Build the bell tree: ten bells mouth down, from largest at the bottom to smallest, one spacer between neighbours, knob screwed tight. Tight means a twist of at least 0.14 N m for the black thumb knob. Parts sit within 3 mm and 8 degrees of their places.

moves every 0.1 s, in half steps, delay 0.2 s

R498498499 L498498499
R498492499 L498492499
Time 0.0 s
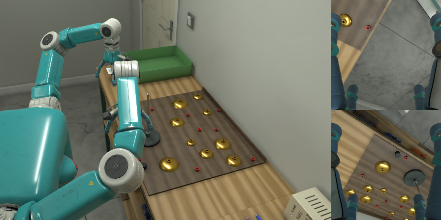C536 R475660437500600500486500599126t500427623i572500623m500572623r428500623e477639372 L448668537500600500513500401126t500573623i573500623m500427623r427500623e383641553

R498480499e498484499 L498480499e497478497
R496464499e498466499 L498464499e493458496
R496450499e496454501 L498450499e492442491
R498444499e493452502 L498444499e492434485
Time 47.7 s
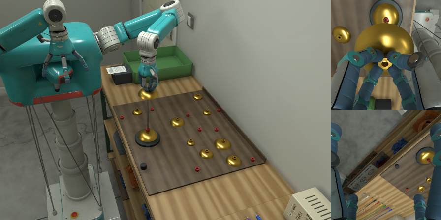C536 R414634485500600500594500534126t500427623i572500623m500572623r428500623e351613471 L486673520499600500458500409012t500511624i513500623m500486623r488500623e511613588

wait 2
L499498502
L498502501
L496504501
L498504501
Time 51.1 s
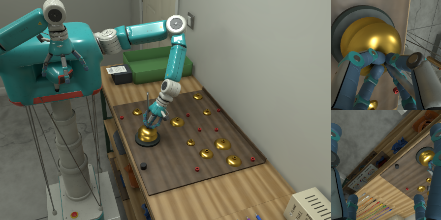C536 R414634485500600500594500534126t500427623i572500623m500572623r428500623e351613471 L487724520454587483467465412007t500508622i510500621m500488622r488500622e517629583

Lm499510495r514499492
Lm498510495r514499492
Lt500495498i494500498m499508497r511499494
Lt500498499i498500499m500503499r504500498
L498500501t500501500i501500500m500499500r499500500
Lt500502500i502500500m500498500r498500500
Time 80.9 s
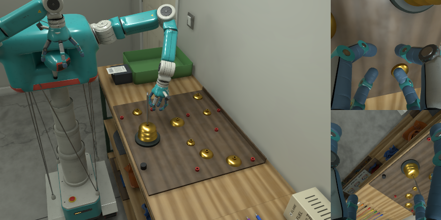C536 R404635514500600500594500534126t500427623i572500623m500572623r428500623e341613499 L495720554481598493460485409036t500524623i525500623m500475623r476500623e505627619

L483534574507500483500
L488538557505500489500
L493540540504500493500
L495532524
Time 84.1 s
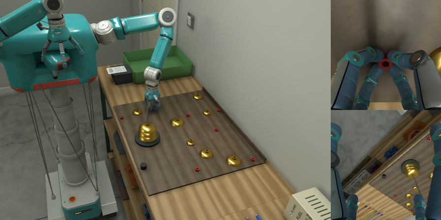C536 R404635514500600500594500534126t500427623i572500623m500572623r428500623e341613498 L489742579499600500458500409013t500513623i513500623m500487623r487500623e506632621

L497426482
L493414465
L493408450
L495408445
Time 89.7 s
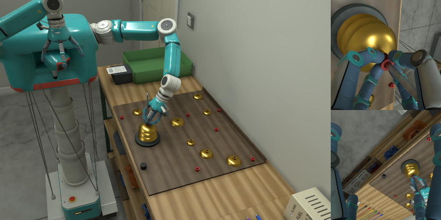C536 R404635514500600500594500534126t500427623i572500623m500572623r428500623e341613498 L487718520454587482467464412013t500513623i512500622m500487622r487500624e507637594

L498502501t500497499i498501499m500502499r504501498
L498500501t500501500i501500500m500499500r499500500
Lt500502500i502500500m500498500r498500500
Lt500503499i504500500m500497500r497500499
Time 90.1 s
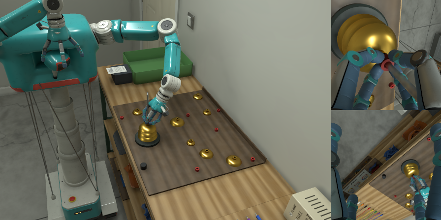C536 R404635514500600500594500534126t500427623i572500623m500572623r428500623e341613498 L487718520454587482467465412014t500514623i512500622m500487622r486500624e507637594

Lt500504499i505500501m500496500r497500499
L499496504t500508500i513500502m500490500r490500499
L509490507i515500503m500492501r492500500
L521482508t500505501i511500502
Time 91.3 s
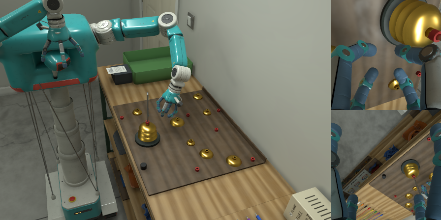C536 R404635514500600500594500534126t500427623i572500623m500572623r428500623e341613498 L507715535471595489462478410035t500524623i525500623m500476623r475500623e507633603

L548532559510500472500
L542536556509500476500
L532540547507500481500
L522540533503500488500
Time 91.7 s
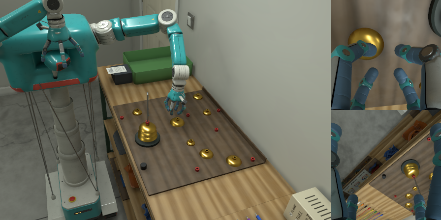C536 R404635514500600500594500534126t500427623i572500623m500572623r428500623e341613498 L519722548493600497459494409035t500524623i525500623m500476623r475500623e507631609

L512534518
L506524508501500498500
L501512502
hold
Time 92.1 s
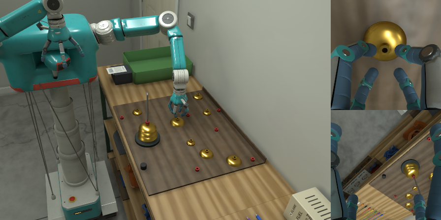C536 R404635514500600500594500534126t500427623i572500623m500572623r428500623e341613498 L523731554500600500459500409035t500524623i525500623m500476623r475500623e508634610

hold
hold
L500514500e500500485
L498530499e502510478
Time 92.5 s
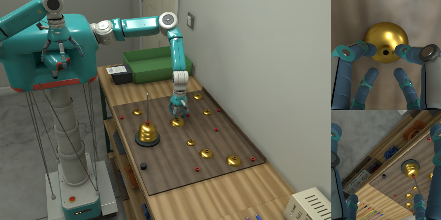C536 R404635514500600500594500534126t500427623i572500623m500572623r428500623e341613498 L523732554500600500459500409035t500524623i525500623m500476623r475500623e508634610

L498528499
L499518502
L501506502
L499500502
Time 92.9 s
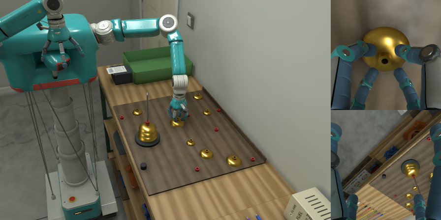C536 R404635513500600500594500534126t500427623i572500623m500572623r428500623e341613498 L523738554500600500459500409035t500524623i525500623m500476623r475500623e508636607

hold
hold
Lt500496500i495500500m500504500r504500500
Lt500495500m500505500r505500500
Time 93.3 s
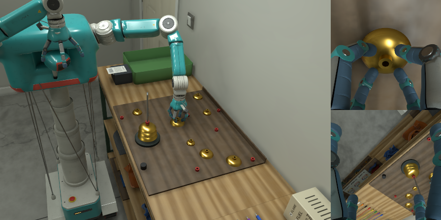C536 R404635514500600500594500534126t500427623i572500623m500572623r428500623e341613498 L523739554500600500459500409035t500524623i525500623m500476623r475500623e508637606

L499496502t500495500i495500500m500505500r505500500
Lt500495500i494500500m500505500r505500500
L501498502t500495500i494500500m500505500r505500500
Lt500495500i494500500m500505500r505500500
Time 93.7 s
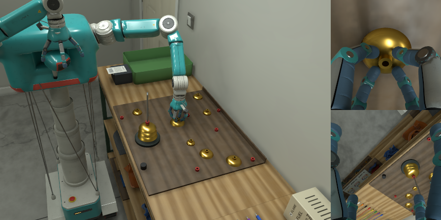C536 R404635514500600500594500534126t500427623i572500623m500572623r428500623e341613498 L523739554500600500459500409025t500519623i520500623m500480623r480500623e508637606

L499498502t500495500i494500500m500506500r505500500
Lt500495500i494500500m500506500r506500500
L499500502t500501500i494500500m500506500r506500500
Lt500498498i496500498m500504498r503500498
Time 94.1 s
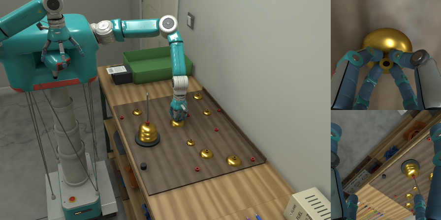C536 R404635514500600500594500534126t500427623i572500623m500572623r428500623e341613498 L524739554500600500459500409015t500514624i514500624m500486624r485500624e508637606

L499498502t500494496i492500495m500508495r508500495
L499494502t500490495i487500492m500513492r512500492
L499478502t500490495i486500492m500514492r514500492
L498460501
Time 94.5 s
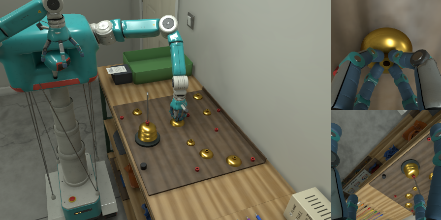C536 R404635514500600500594500534126t500427623i572500623m500572623r428500623e341613498 L524739554500600500459500409013t500513623i512500623m500487623r486500623e508637606

L492438498t500491496r513500494
L486420492
L480408482
L472404473
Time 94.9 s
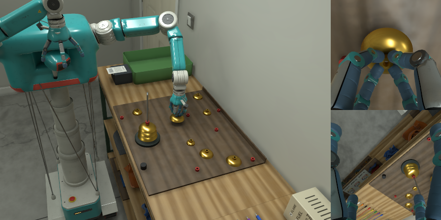C536 R404635514500600500594500534126t500427623i572500623m500572623r428500623e341613498 L523729553500600500459500409012t500513623i512500623m500488623r487500623e508633609

L465402471
L461402470
L462400473
L462400473
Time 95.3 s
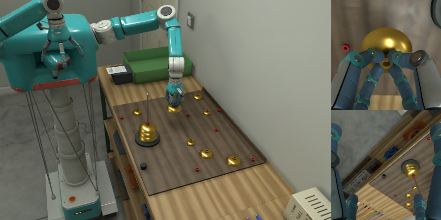C536 R404635514500600500594500534126t500427623i572500623m500572623r428500623e341613498 L516709548501600500459500409012t500513623i512500623m500488623r487500623e506628614

L465400469
L466402465e494476477
L464404465e494474471
L458406463e493476465
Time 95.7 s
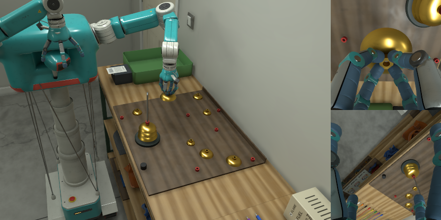C536 R404635514500600500594500534126t500427623i572500623m500572623r428500623e341613498 L509688541500600500459500409012t500513623i512500623m500488623r487500623e505623613

L453412460e494476457
L446422456
L439450450
L436482447
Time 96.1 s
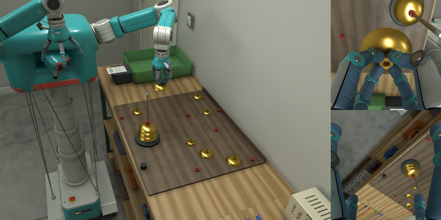C536 R404635514500600500594500534126t500427623i572500623m500572623r428500623e341613499 L499669532500600500459500409012t500513623i512500623m500488623r487500623e504618606

L448510456
L466530472
L482532489
L494524498
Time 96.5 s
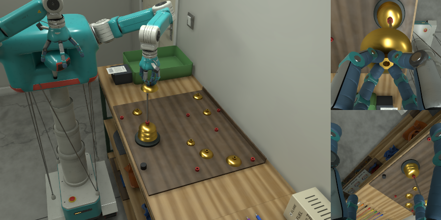C536 R404635513500600500594500534126t500427623i572500623m500572623r428500623e341613498 L487668522500600500459500409012t500513623i512500623m500488623r487500623e502615594

L498512501
hold
hold
hold
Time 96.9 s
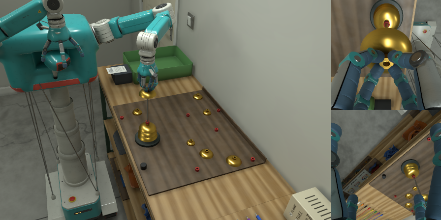C536 R404635514500600500594500534126t500427623i572500623m500572623r428500623e341613498 L486673521500600500459500409012t500513623i512500623m500488623r487500623e502617592

L499498502i487501492m500513493r513501493
L499502502i487501492r513501493
L498506499i487501493r513501493
L498508499i487501493r513501493
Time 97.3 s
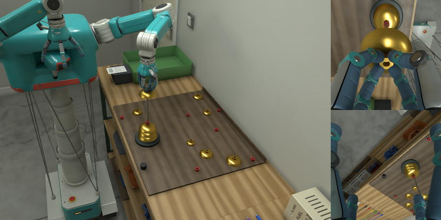C536 R404635514500600500594500534126t500427623i572500623m500572623r428500623e341613498 L486673521500600500459500409012t500513623i512500623m500488623r487500623e502617592

L499508502i487501493r513501493
L499506502i487501493r513501493
L499502502i487501493r513501493
Li487501493r513501493
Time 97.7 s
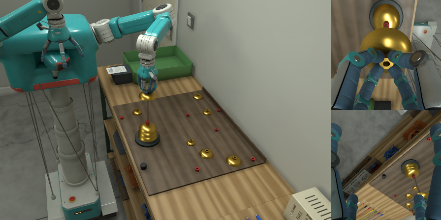C536 R404635513500600500594500534126t500427623i572500623m500572623r428500623e341613498 L486676520500600500459500409012t500513623i512500623m500488623r487500623e502618591

Li487502493r513502493
L499496502i487502493r513502493
Li487502493r513502493
L501502502498500508500i487502493r513502493
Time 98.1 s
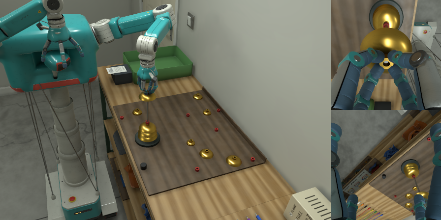C536 R404635514500600500594500534126t500427623i572500623m500572623r428500623e341613498 L486676520500600500459500409012t500513623i512500623m500488623r487500623e502618591

L501510502494500521500i487502493r513502493
L505518505490500528500i487502493r513502493
L505522505487502532500i487502493r513502493e510516532
L503526505487502532500i487502493r513502493e508516529
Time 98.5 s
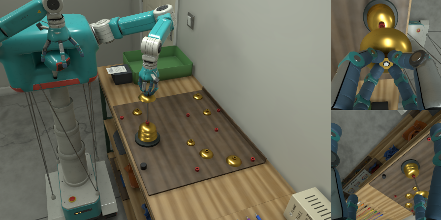C536 R404635513500600500594500534126t500427623i572500623m500572623r428500623e341613498 L486678520490599497459493409012t500513623i512500623m500488623r487500623e503620593

L503532505489500532500i487502493r513502493e509520521
L503546505491500533500t500490495i488502495m500511495r514502493
L501558504491500533500i489502495r514502492
L501564504493500525500i489502495m500510496r515502492
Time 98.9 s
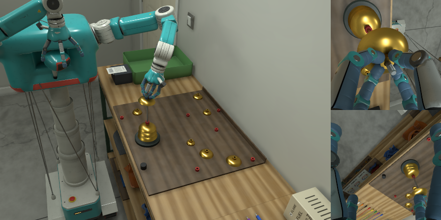C536 R404634514500600500594500534126t500427623i572500623m500572623r428500623e341613498 L487683521468594487462475411012t500514624i511500622m500489622r486500623e505623599

L499556504494500513500i488502494r510502494
L497554503i488502494r511502494
L495556503i489502494r511502494
L495558503i489502494r511502494
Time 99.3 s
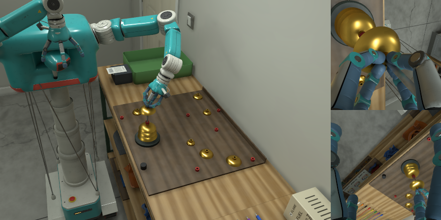C536 R404635514500600500594500534126t500427623i572500623m500572623r428500623e341613498 L487696521455587482467465412007t500511622i510500622m500490622r489500622e507629600

L495558503i489502494r511502494
L495552503i489502494r511502494
L496544501i489502494r511502494
L498534501i489502494r511502494
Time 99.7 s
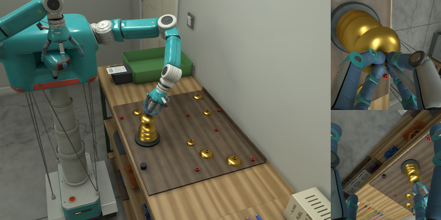C536 R404635514500600500594500534126t500427623i572500623m500572623r428500623e341613498 L487708521454587482467465412007t500511622i510500622m500490622r489500622e507634598

L497524503t500492496i489502494r511502494
L495514503i489502495r512502494
Lt500493496i489502494r511502494
Li489502494r512502494
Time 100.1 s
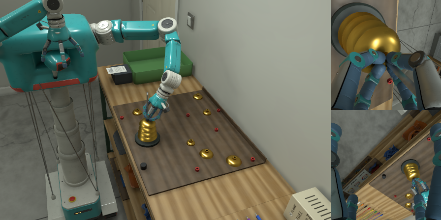C536 R404635514500600500594500534126t500427623i572500623m500572623r428500623e341613498 L487714521454587482467465412007t500511622i510500622m500490622r488500622e507637596

Li489503494r511503494
Lt500492496i489503494r511503494
Lt500496498i494501497m500504498r506501497
L496502501t500500501i499500500m500501500r501500500
Lt500502500i502500500m500499500r499500500
Lt500503500i503500500m500497500r497500500
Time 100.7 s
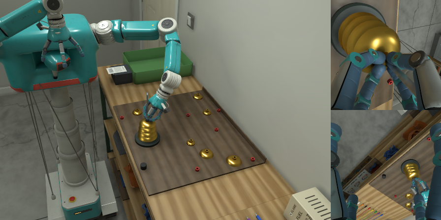C536 R404635514500600500594500534126t500427623i572500623m500572623r428500623e341613498 L487714521454587482467465412007t500511622i510500622m500490622r488500622e508637596

Lt500504499i504500499m500496499r496500499
Lt500508500i510500500m500491500r491500500
L505492504t500509501i514500501m500486501r490500501
L517484507t500508500i515500501m500485501
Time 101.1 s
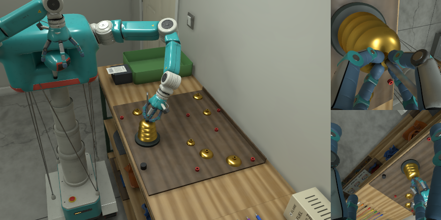C536 R404635514500600500594500534126t500427623i572500623m500572623r428500623e341613498 L487715521454587483467466412013t500514622i513500622m500487622r486500622e508637596

L535476516501500498500t500504500i511500501m500490501
L555470526502500494500i502500501m500498501e499478518
L570476539503500490500t500501501i498500501m500502501e499478527
L576492555506500485500i497500500
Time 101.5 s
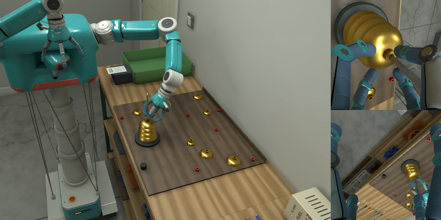C536 R404635513500600500594500534126t500427623i572500623m500572623r428500623e341613498 L491712522455588483466466412037t500524622i527500623m500473623r477500623e508636598

R499496502 L576512567507500481500m500502500
L573524573508500477500
L569530574509500476500i499500500
L565530572510500474500
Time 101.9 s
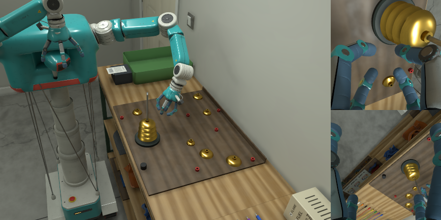C536 R404635514500600500594500534126t500427623i572500623m500572623r428500623e341613499 L507711533464592486463473411036t500525623i525500623m500475623r476500623e507633605

L562530574510500474500
L564530576509500476500
L562534574508500477500
L559538569508500479500
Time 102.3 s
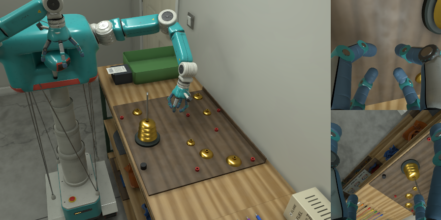C536 R404635514500600500594500534126t500427623i572500623m500572623r428500623e341613499 L522719549482598493460486409036t500525623i525500623m500475623r476500623e507632612

L550542558507500483500
L536546543503500488500
L523542529502500492500
L512532518
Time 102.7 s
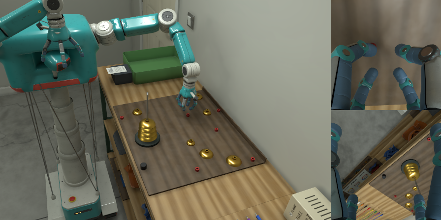C536 R404635514500600500594500534126t500427623i572500623m500572623r428500623e341613499 L535727564497600499458498409036t500525623i525500623m500475623r476500623e507633617

L502520507
hold
hold
L499496502
